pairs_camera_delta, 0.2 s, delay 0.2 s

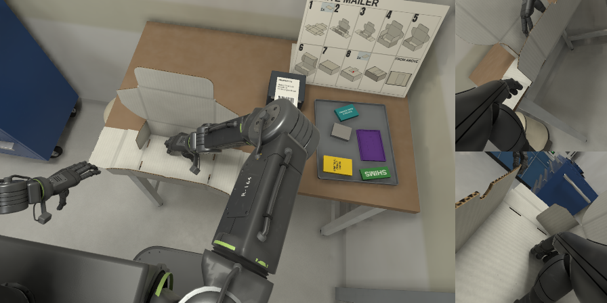R -147 14 915, -3 40 92, -91 -39 14, 81, tips 12 -9 104, 17 86 105, 3 85 104, -11 87 102, -24 85 87. L -437 115 848, -1 42 91, -61 72 -34, 81, tips 13 31 89, 17 -110 90, 3 -111 91, -10 -111 87, -26 -106 69. Base. Camera 1652, 1 -42 -91

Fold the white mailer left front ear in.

R: position x=+1 y=+5 z=+8 rotation rx=-0.4 ry=+0.2 rz=-0.1 grip=-1 thumb thumb_x=+0 thumb_y=+3 thumb_z=+1 index index_x=+0 index_y=+0 index_z=+0 middle middle_x=+0 middle_y=+0 middle_z=+1 ring ring_x=+0 ring_y=+0 ring_z=+0 little little_x=+0 little_y=+1 little_z=+0 | L: position x=+53 y=+25 z=+10 rotation rx=+0.0 ry=+0.7 rz=+1.5 thumb thumb_x=+0 thumb_y=+0 thumb_z=+0 index index_x=+1 index_y=+1 index_z=+0 middle middle_x=+0 middle_y=+1 middle_z=+1 little little_x=-1 little_y=+0 little_z=+1 | base forward=+0 left=+0 turn_left=+0.0
